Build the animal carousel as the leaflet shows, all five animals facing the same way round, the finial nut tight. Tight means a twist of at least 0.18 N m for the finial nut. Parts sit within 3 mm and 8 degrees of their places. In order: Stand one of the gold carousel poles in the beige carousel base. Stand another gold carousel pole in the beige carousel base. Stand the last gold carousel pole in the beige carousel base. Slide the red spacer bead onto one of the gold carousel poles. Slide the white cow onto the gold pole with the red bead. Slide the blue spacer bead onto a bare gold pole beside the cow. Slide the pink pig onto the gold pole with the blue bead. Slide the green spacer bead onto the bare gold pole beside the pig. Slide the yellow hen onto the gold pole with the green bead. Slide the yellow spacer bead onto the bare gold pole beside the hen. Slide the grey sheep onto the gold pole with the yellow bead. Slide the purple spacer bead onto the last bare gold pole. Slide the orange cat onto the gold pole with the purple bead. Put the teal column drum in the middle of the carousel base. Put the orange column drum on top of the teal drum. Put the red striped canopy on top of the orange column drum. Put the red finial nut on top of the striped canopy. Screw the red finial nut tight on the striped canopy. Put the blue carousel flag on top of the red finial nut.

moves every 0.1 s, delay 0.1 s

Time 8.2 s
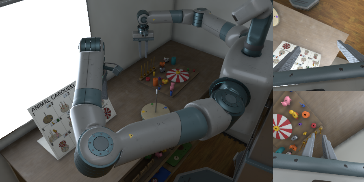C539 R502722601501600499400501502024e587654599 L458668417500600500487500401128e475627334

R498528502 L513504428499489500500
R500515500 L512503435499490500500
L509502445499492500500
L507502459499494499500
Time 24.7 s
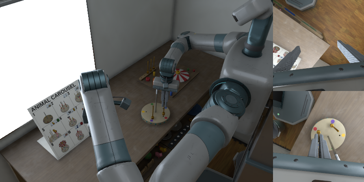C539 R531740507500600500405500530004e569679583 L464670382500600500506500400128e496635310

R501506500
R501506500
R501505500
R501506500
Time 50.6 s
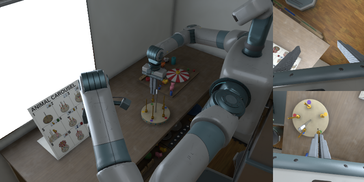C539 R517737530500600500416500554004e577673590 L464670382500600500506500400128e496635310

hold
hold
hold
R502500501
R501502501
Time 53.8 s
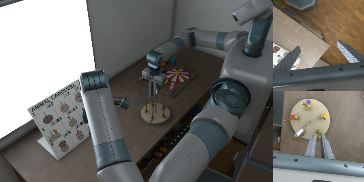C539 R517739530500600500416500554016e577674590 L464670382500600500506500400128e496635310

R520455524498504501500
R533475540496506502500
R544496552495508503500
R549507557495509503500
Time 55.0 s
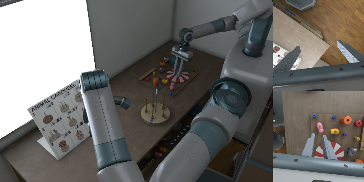C539 R562739582486598487435500576025e654654600 L464670382500600500506500400128e496635310

R550512557497510505500
R550511557497510505503
R551511557497509505500
R550512557497509505500
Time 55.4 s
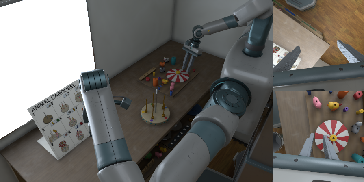C539 R580743603478596484444500583031e670644595 L464670382500600500506500400128e496635310

R546511554498508505500
R540509547499507504500
R531506537499506503500
R522504526499504502504
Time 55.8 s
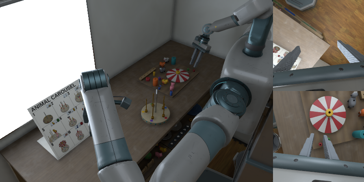C539 R594747621471594484452500588031e675640592 L464670383500600500506500400128e496635311

R513501515500503501500
R506500507501501500497
hold
R501499500500500500500
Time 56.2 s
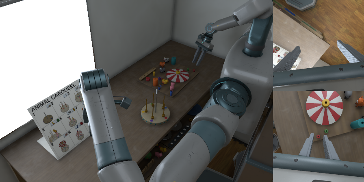C539 R598748625470594484454500589032e676640592 L464670383500600500506500400128e496635311

hold
hold
R500499499
hold
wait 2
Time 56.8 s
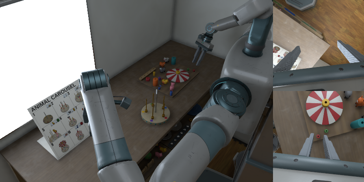C539 R598747625470594484454500589032e676640592 L464670383500600500506500400128e496635311

hold
hold
hold
R500499498
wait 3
R501508499
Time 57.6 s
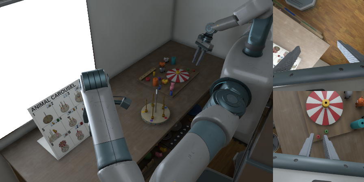C539 R597747625470594484454500589032e676640592 L464670383500600500506500400128e496635311

R501518500
R500528500
R499532500
R500529499
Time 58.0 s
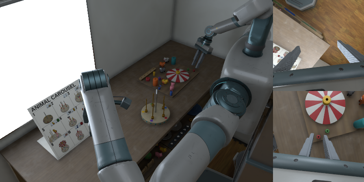C539 R597756625470594484454500589032e673644593 L464670383500600500506500400128e496635311

R501522499
R501511500
R501504499501500500476
hold
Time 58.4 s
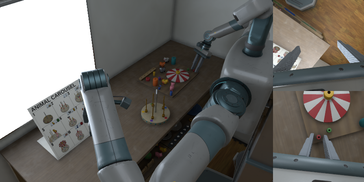C539 R597762625470594484454500589026e671646594 L464670383500600500506500400128e496635311

hold
hold
R500497499
R499488496500500500494
R495479490500499500500
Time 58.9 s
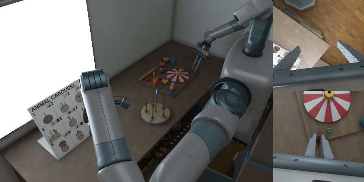C539 R597762625470594484454500589015e671646594 L464670383500600500506500400128e496635311

R485475472500497500500
R475477453500494500500
R467480440499492500500
R464481435499491500500
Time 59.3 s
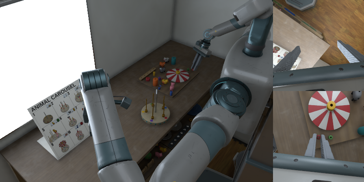C539 R591754614471594484450499587015e674642593 L464670383500600500506500400128e496635311

R462481434499492500500
R462482433499492501500
R462482432499491501500
R463481432499491501500e478517510
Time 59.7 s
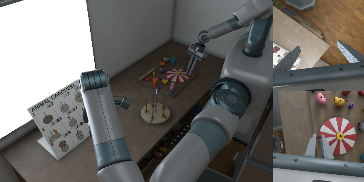C539 R577748590473594480441500581015e670645595 L464670383500600500506500400128e496635311

R463482432499491500500e471521512
R462482433500492500500e462522514
R463483433500491500500
R463482433500491500500
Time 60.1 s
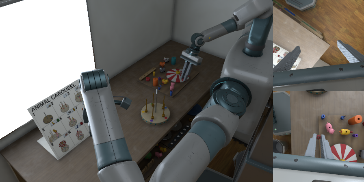C539 R564741566475594478433500574015e658653599 L464670382500600500506500400128e496635311

R464482434499491500500
R463483434499492500500
R462482434499492500500
R462481432500491501500e415528500
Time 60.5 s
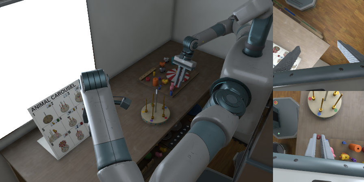C539 R550735542478594475425500566015e634665602 L464670382500600500506500400128e496635311

R463481432500491501500e410523494
R465482434500492501500
R469486441499493500500
R474491450499494500500
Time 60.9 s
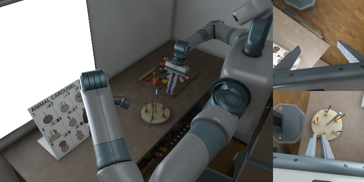C539 R537729518480594473419500558015e603672599 L464670382500600500506500400128e496635311

R484501467499495500500
R492509482
R499510494
R501505499
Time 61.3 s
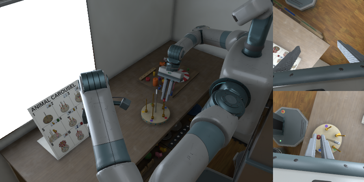C539 R531730506482594471416501554015e592677595 L464671382500600500506500400128e496635310

hold
hold
hold
hold
